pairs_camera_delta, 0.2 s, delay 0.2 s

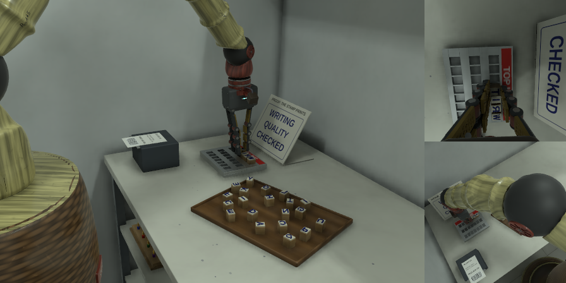R 85 12 1273, 5 92 38, 91 -20 37, 19. Base. Camera 531, 0 -93 -37

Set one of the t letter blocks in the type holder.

position x=+2 y=+5 z=+2 rotation rx=-0.9 ry=-0.9 rz=+2.1 grip=-10 | base forward=+0 left=+0 turn_left=+0.0
